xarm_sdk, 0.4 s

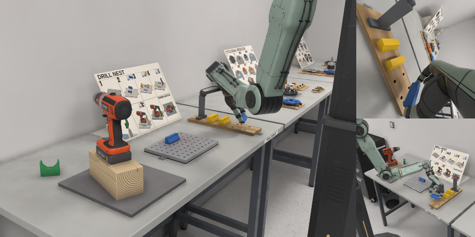R 432 -375 63, -47 -17 -87, 35 -94 0, 45, tips 20 12 149, 19 98 150, 8 54 76, -14 51 68. Base. Camera -328 995 527, 61 -74 -30, -77 -64 2
arm.set_servo_cartesian([431.6, -375.2, 62.8, 179.9, 29.8, 20.3])
arm.set_gripper_position(329)
arm.move_thumb(19.6, 12.0, 148.6)
arm.move_index(18.9, 97.8, 150.0)
arm.move_middle(7.8, 53.6, 76.5)
arm.move_ring(-13.5, 50.6, 68.1)
base.move(0.0, 0.0, 0.0)

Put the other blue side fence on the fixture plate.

arm.set_servo_cartesian([446.5, -334.0, 67.9, 179.8, 29.8, 45.2])
arm.set_gripper_position(218)
arm.move_thumb(20.2, 24.7, 147.9)
arm.move_index(20.3, 84.2, 149.1)
arm.move_middle(7.8, 53.8, 76.3)
arm.move_ring(-13.5, 52.2, 67.7)
